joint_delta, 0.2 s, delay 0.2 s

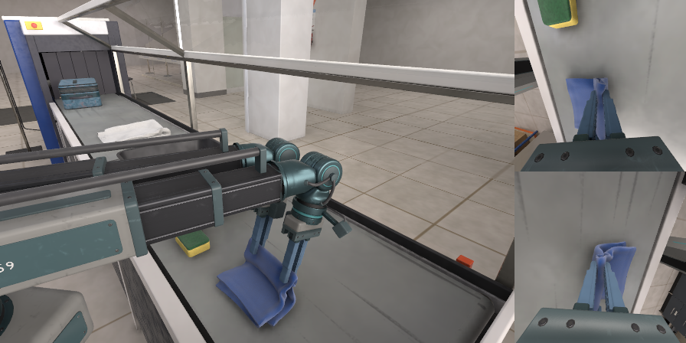R joints 55 99 94 -3 -107 -102, 336 -609 62, -21 21 -95, -69 65 30, 12. L joints -61 226 231 5 -107 -72, 416 -531 62, -21 21 -95, 69 -65 -30, 10. Torso joints 551. Camera -139 -611 529, 90 13 -42, 13 -99 -1

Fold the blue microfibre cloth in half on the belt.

R500500500499498500496 L500500500500499500497 T478
